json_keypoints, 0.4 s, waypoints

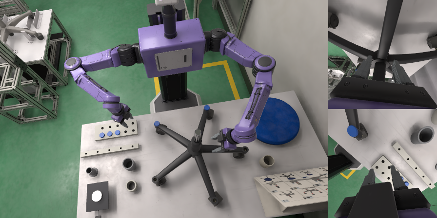R 378 -307 184, 8 13 -99, 83 -56 -1, 46. L 588 131 198, -8 -48 -87, 99 -16 0, 58. Base. Camera 862 -68 1211, -45 -3 -89, 13 99 -9
{"right": {"points": [369.1, -322.1, 302.4, 350.9, -288.4, 184.0, 405.5, -325.5, 183.5]}, "left": {"points": [597.5, 188.2, 302.7, 626.6, 124.5, 197.7, 549.6, 136.6, 198.0]}, "base": [0.0, 0.0, 0.000]}

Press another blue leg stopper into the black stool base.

{"right": {"points": [355.4, -437.8, 185.7, 341.2, -396.3, 69.2, 398.5, -429.3, 69.3]}, "left": {"points": [597.6, 188.2, 302.5, 626.7, 124.6, 197.5, 549.7, 136.7, 197.8]}, "base": [0.0, 0.1, 0.000]}
